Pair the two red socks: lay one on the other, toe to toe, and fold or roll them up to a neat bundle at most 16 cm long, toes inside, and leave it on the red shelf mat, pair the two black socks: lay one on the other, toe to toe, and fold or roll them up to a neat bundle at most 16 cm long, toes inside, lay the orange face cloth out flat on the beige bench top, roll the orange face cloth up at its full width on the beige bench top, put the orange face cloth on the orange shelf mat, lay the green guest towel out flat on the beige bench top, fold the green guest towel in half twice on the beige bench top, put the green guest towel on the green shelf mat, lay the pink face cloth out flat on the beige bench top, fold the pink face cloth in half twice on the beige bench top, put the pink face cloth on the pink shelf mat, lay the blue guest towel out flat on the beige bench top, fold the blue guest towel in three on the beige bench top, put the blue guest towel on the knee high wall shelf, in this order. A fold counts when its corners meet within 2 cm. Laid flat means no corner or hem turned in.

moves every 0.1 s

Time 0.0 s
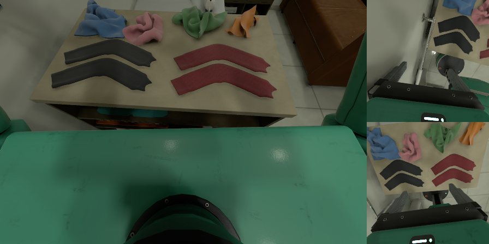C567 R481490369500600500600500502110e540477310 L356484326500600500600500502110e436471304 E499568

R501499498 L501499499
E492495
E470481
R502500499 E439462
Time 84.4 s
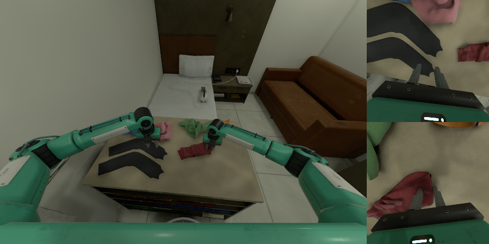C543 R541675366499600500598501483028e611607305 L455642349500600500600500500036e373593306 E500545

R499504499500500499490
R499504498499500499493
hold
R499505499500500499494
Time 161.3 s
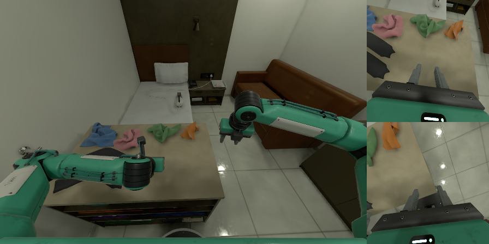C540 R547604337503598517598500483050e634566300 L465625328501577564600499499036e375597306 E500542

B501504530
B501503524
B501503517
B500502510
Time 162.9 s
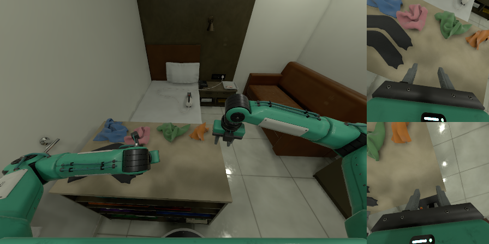C540 R540610339502599512598500479044e628569307 L456628333492584553598496521055e370597301 E500542

R485511500497502501500 L479505508493487497507
R485511500497502501500 L480505508493487497500e490495492
R485511501497503500495 L480506508492486497506e491495494
R485511502497503500500 L480506509492486497500
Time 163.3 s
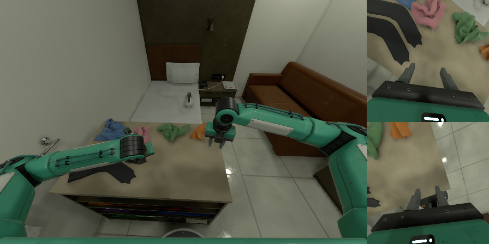C540 R533615340502600507597500475039e622573312 L447630337486590540591495541068e365595297 E500542

R485511502497502501500 L480506508492486497506
R486510501497502501500 L480506508492486497500
R486510501497502501496 L480506508492486498506
R485511501497502501500 L479507508493486498500
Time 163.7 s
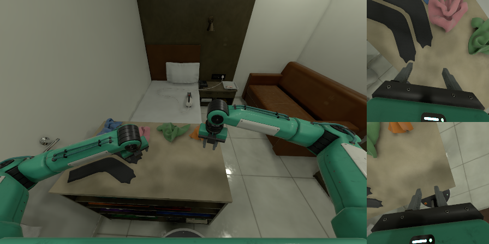C540 R527620341501600502596500472035e616576315 L438633341483595526580498560080e362595294 E500542

R484512502497503501500 L479508508493486497505
R483511502498503501500 L477511507495485496500
R481511502500504501500 L475513507497484495505
R480512501500504500500e482506509 L474514507498483495500
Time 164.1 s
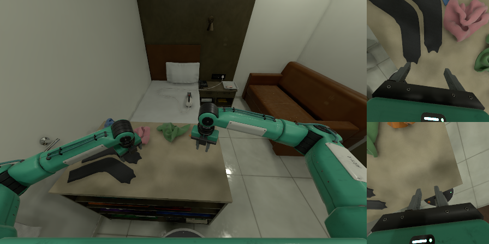C540 R519625342500600500594500467035e610580318 L428639344485598515564498577090e359595288 E500542

R480513501500504500500e481505509 L473515508498483495504
R479512502501504500500 L473516508498483494500
R479512501501504500500 L473516507498483494505
R480512502500503500500 L473516507498483495500
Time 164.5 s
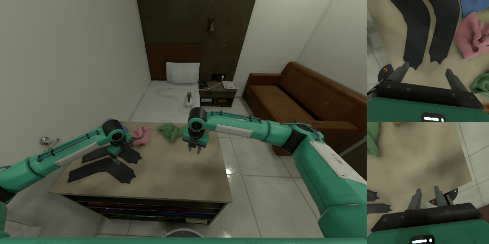C540 R510631343501600500592499461035e601583322 L416646348490599508542497591099e354595281 E500542

R480513502500503501500 L474516508497483495505e494497491
R480513502500504501500 L474516508497483495500
R480513501501504500500 L474516508498483495504
R480513501501504500500 L474516507498483495500
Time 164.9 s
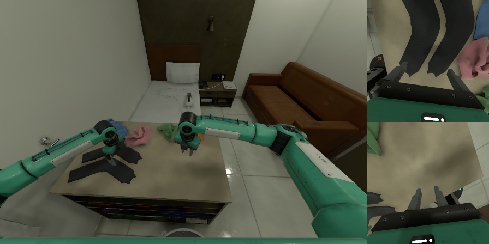C540 R502636344500600500590500457035e593587324 L406653351496600502520499598108e351594276 E500542

R482512502500504500500 L475514507498484495500
R489507500 L485509503499490497500
hold
R502499499
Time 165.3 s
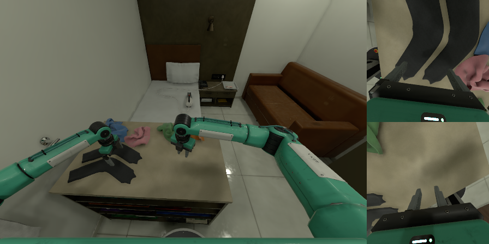C540 R497640345500600499589499454035e588589325 L399658354501600500504500600108e351594274 E500542

L502498499
hold
hold
L501515499
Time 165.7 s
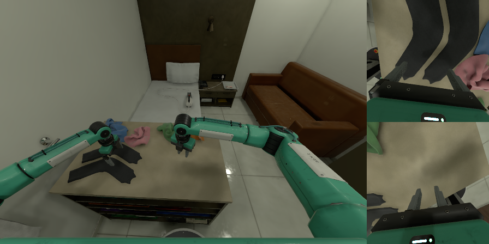C540 R497640345500600500589500454035e588589325 L399658354500600500505500600108e351594274 E500542

L501530499
L501537499
L500533499
L501524498
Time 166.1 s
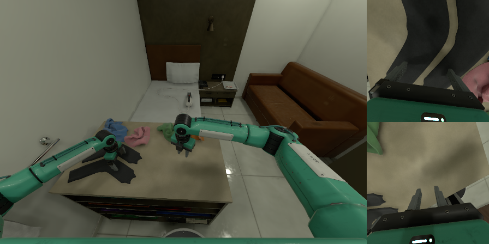C540 R497640345500600500589500454035e588589325 L399673354500600500505500600108e353600274 E500542

L501513499
L501508499
L501507499
L501504500
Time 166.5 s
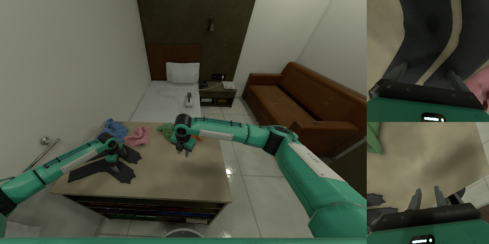C540 R497640345500600500589500454035e588589326 L399677354500600500505500600108e354602274 E500542

hold
hold
L506502496
L512502492
